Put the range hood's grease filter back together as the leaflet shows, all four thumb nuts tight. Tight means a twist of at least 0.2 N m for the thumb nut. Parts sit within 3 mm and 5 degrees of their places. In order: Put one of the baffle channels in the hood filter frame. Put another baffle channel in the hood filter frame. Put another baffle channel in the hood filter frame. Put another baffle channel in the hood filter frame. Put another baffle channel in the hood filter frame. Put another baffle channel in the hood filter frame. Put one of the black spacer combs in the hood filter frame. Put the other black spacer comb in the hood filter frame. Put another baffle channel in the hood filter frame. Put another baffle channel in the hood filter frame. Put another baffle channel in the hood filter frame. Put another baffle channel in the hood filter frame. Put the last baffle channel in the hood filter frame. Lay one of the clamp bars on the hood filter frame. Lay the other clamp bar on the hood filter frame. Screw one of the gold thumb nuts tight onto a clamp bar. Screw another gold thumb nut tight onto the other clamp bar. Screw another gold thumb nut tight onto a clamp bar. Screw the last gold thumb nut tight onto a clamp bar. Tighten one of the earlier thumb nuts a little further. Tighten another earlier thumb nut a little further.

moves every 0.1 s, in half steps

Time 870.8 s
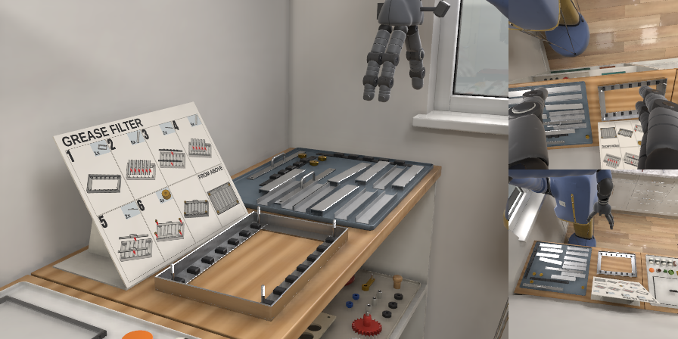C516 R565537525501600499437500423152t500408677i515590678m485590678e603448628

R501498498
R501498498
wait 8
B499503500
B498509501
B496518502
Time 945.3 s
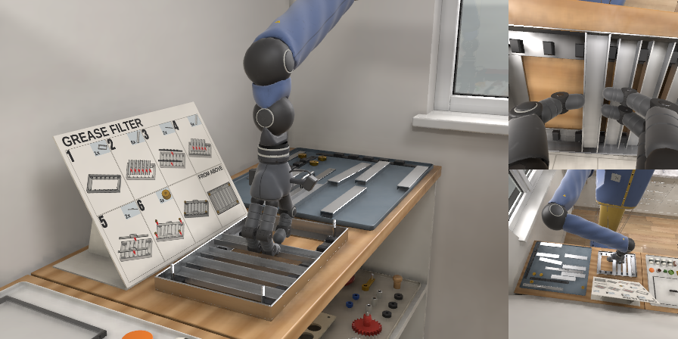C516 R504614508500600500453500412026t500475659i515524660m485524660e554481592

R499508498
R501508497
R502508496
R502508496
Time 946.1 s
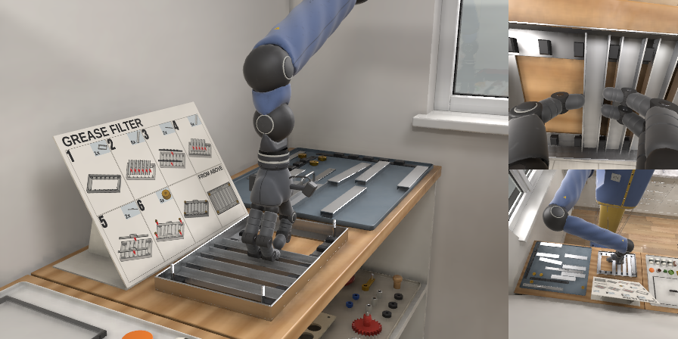C516 R504617509500600500452500412026t500475659i515524660m485524660e554484592

Ri500489495m500488494
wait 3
Rt500509495i500493497m500492496
R501496497t500502499i500498499m500498499
R501494497t500499500i500501500m500501500
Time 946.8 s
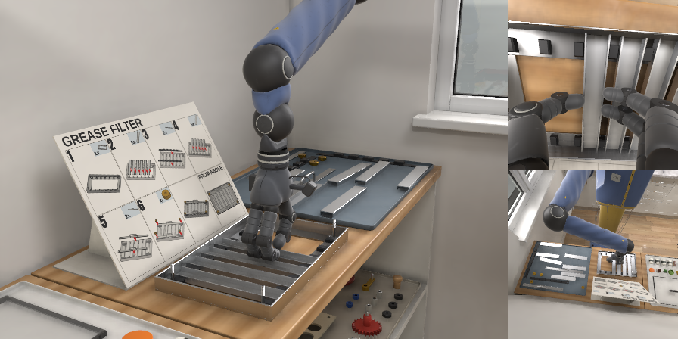C516 R504617509500600500452500412026t500475660i515524660m485524660e554484592

R501494497t500497500i500503500m500503500
R501492497
R502486499i500501500m500501500
R505472507
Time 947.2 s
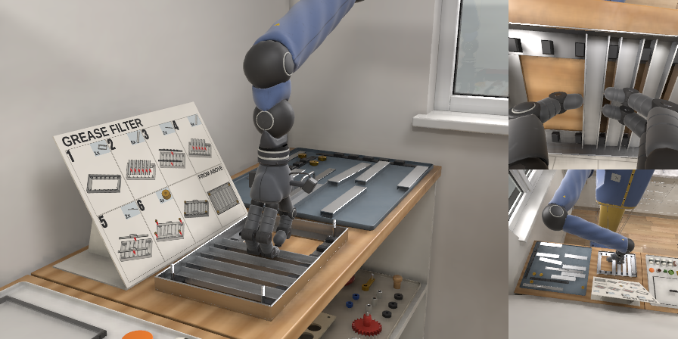C516 R504615509500600500453500412031t500473659i515526660m485526660e554483592

R506460520500496500500t500500499
R514464549500484500500
R522474575502470499500e549466549
R524486581501466497500e550470551
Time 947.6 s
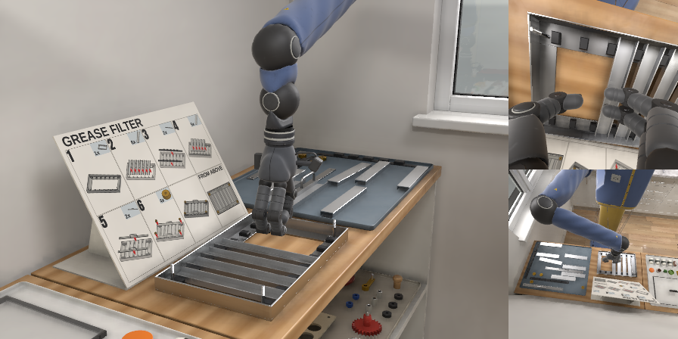C516 R508608522500600500467500406030t500473659i515526660m485526660e562476600

R522492575499464498500e551478545
R518494568500464500500e548480542
R520500564502464499500e545488537
R516494562502464499500e539480532
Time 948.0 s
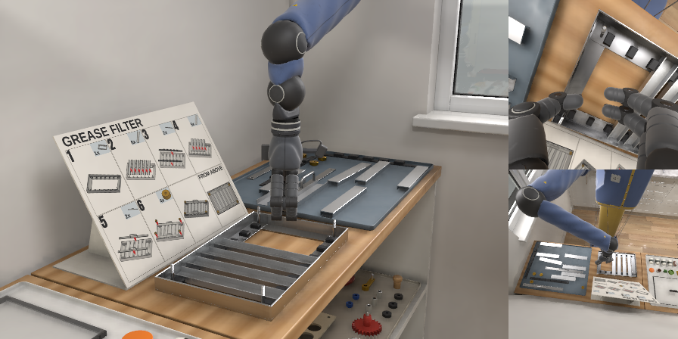C516 R512608537500600500494500400030t500473659i515526660m485526660e572471609

R519500560502464499500e542486532
R517498559500464500500e543486531
R518500558500466500500e541488528
R515494557501466502500
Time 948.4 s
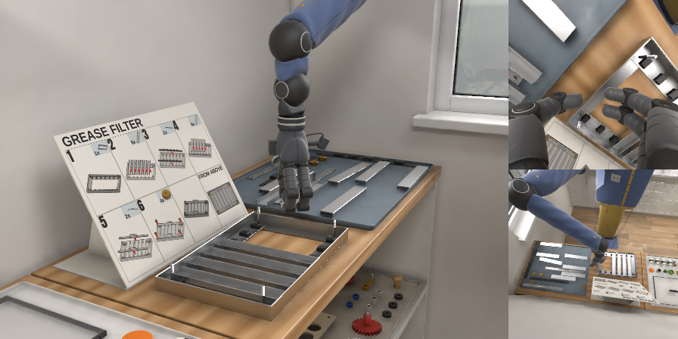C516 R515608551500600500521500402030t500473659i515526660m485526660e581467615

R517498556502464499500
R516498555502464499500
R514496556500464500500
R518498558500464500500e539486522
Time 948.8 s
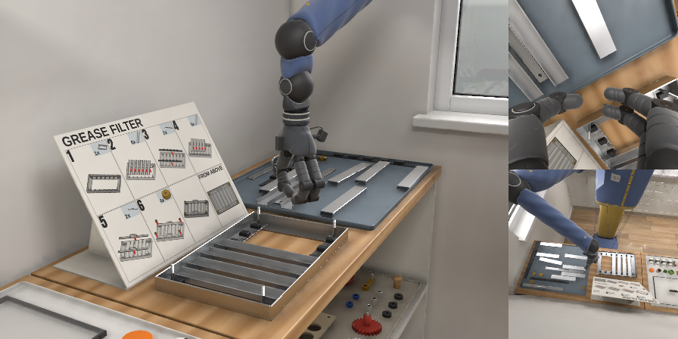C516 R519608564500600500548499412030t500473659i515526660m485526660e590464620

R519498560500466500500e538490520
R518496558501466502500e552514530
R519496562501464502500e555522530
R521498568502464499500e549510525
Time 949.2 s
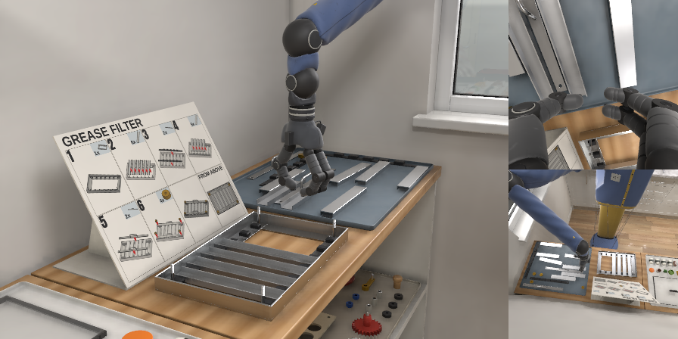C516 R523608578500600500570500428030t500473659i515526660m485526660e600464626

R520498571502464499500e555516527
R522498575500466500500e560524527
R523498579500470500500e558510523
R521498573501478502500
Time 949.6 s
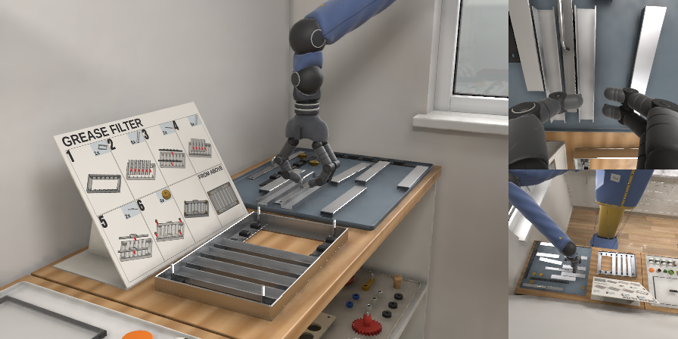C516 R528608596500600499585500448030t500473659i515526660m485526660e613466632

R518496561503490501500
R514498544502496499500
R508498529
R504498512
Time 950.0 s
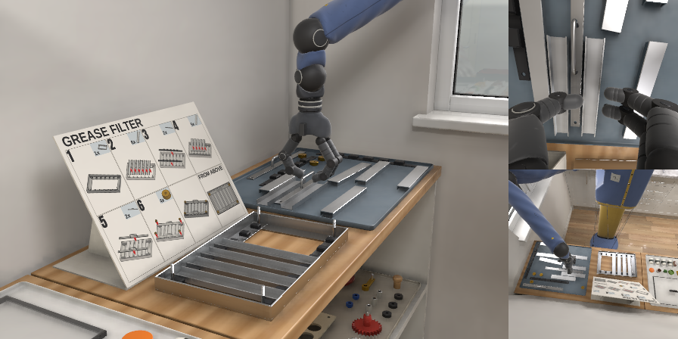C516 R530608605500600499587500451030t500473659i515526660m485526660e619466634

hold
R501496497
hold
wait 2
R499512498500502500500t500498500i500502500m500502500
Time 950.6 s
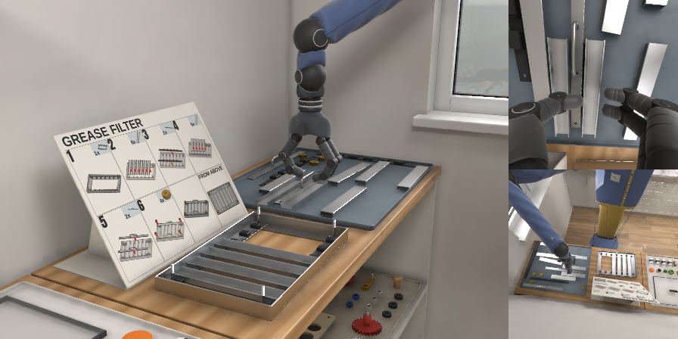C516 R531608605500600500587500450030t500473659i515526660m485526660e619466634

R494526499
R496532498
R501530497e499532503
R501522497e505542504
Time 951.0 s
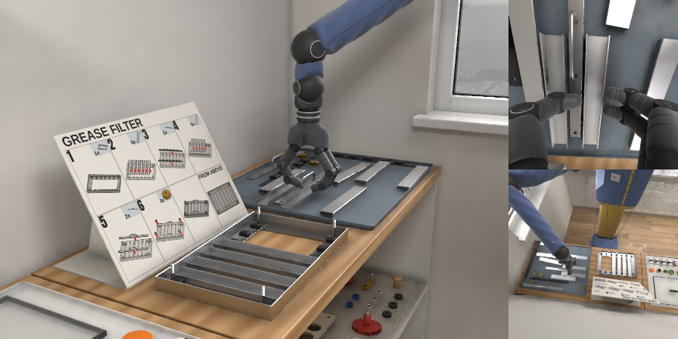C516 R530616606500600500586499450034t500471659i515528660m485527660e618471634

R502514496e508536504
R501506497
R501500497
hold
hold
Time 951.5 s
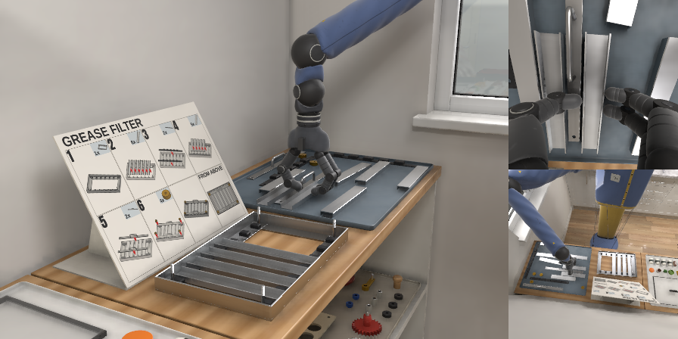C516 R530617605500600500586500450034t500471659i515528660m485527660e618475634

Rt500505500i500496500m500496500
Rt500512500i500489500m500489500
Rt500504499i500497499m500497499
hold
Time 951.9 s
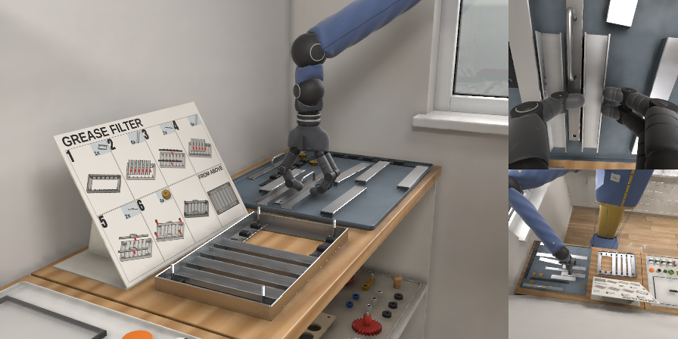C516 R530617605500600500586500450026t500475660i515524660m485524661e619475634

R501496497t500501497
R501474497500502500500t500504498i500498499m500498499
R499450491501506502500m500497499
R497436471501516502500t500504499i500496499m500496499
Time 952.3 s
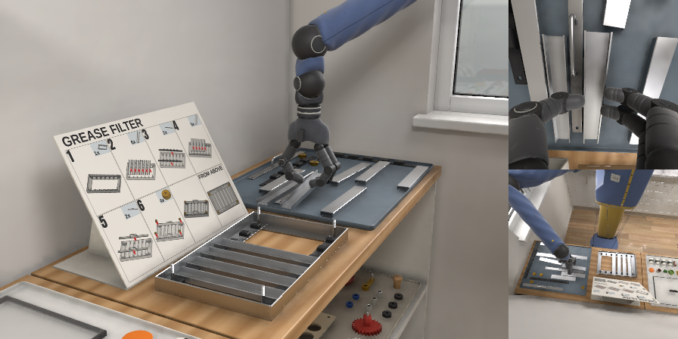C516 R530611604499600500584501446025t500476658i515525660m485522659e620473635

R491436448500528500500t500504498
R485452433501534497500t500505498i500494498m500498499
R483474426501536497500m500498499e463496489
R484486428500536500500t500506498i500493497m500498499e462502487
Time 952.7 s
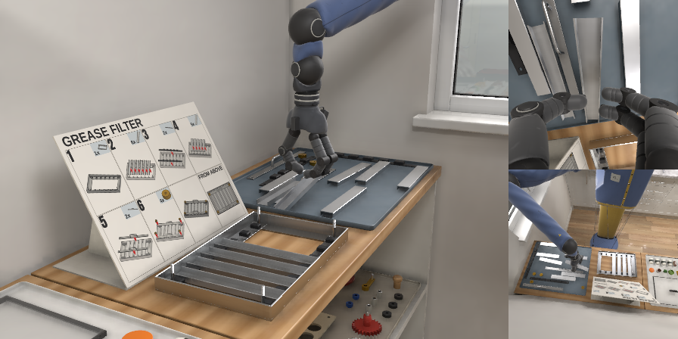C516 R526602590500600500568501427018t500480657i515521659m485520658e615470633

R487492431500536500500t500504499i500495499m500497500
R488496433499536498500t500504499m500496500
R490496446500528500500t500501502i500498502m500498502
Rt500500501i500499501m500499501
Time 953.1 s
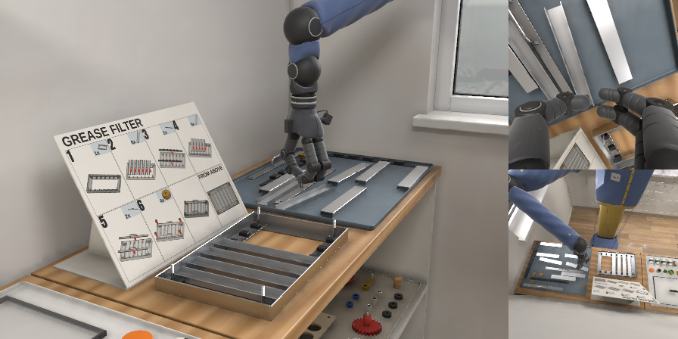C516 R524601578500600501549501413011t500483657i515517659m485517659e608471630

R500498493t500497503i500501502m500501502
Rt500501500i500499500m500499500
R503498505500498500500
R509504523500490500500t500499500i500501500m500501500
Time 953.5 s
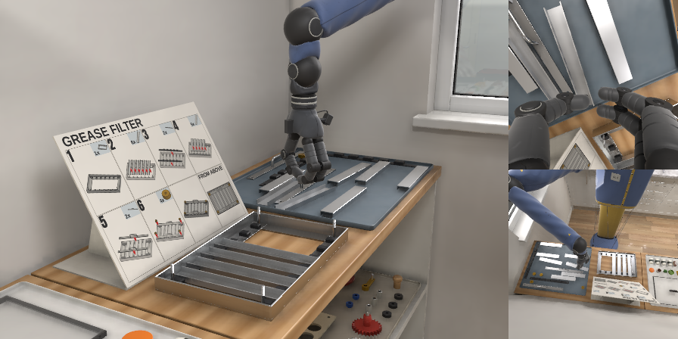C516 R524602580500600501551501414010t500483658i515517660m485516660e608471630

R517510542500480500500t500493500i500506500m500506500
R523514550500472500500t500490501i500509501m500509501
R523514555500468500500
R522514553500466500500i500504500m500504500e535496512
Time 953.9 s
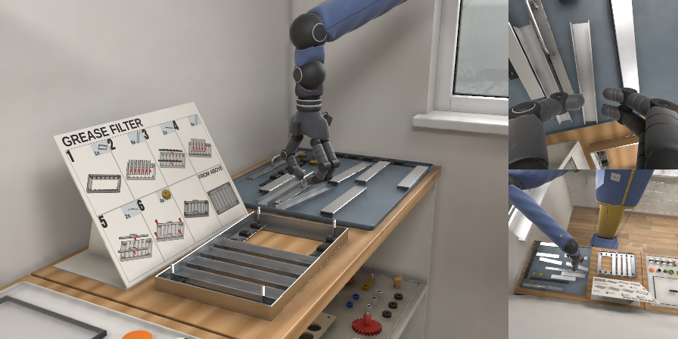C516 R529605591500600500568500427028t500474658i515525660m485524660e615472633

R520512550500472500500
R515508536500484500500t500499500
R510506522
R504500509503498501500
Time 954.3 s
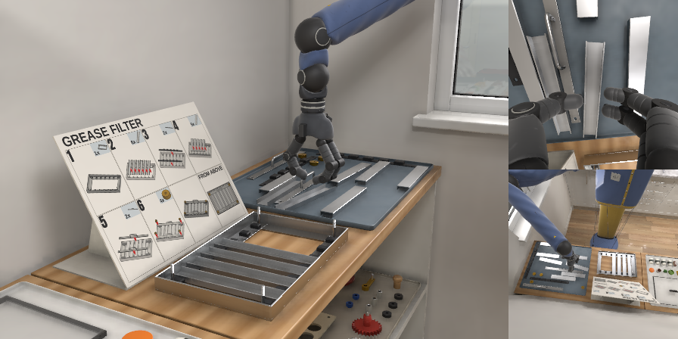C516 R532608599500600500576500435030t500473658i515525660m485525660e621472635

R503498501
hold
R501498497500500500500
hold
R499500496t500498500i500502500m500502500
